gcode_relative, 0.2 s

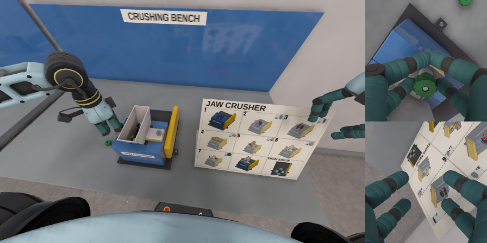R 331 -332 314, 0 -1 -100, 87 49 0, 36, tips 19 -26 131, 19 26 131, -19 26 131, -19 -26 131. L 353 280 181, 0 0 -100, 79 61 0, 0, tips 19 9 126, 19 -2 124, -19 -20 130, -19 18 130. Camera 127 6 549, 60 5 -80, 9 -100 0

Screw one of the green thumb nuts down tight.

T1 G91 G1 X0.0 Y0.0 Z0.0 A0.0 B0.0 C0.0 S36.8
T2 G91 G1 X3.9 Y2.1 Z0.2 A0.0 B0.3 C-15.4 S18.4
T2 M100 (thumb) 0.0 9.6 5.1
T2 M100 (index) 0.0 -15.5 8.0
T2 M100 (middle) 0.0 -15.5 9.5
T2 M100 (ring) 0.0 15.5 9.5
